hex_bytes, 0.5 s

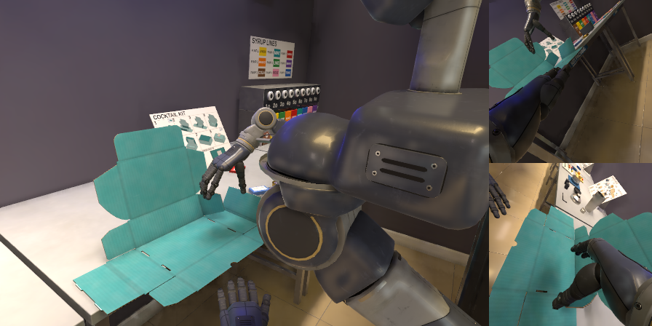R -38 354 808, -7 100 -4, -83 -8 -56, 96, tips 15 -12 123, 21 106 124, 4 107 126, -13 107 122, -28 104 102. L 28 528 487, -3 88 48, 8 48 -88, 29, tips 56 -104 74, 27 -143 97, 4 -153 102, -18 -145 97, -40 -123 85. Base. Camera 1368, 1 31 95, 100 -4 0

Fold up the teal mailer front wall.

80C7BC7F07F67FE8000008008008008008008008008008008008008008008008008377E87FC7FC7F7805B2680080080080080080080080080080080080080080080084B8787AF
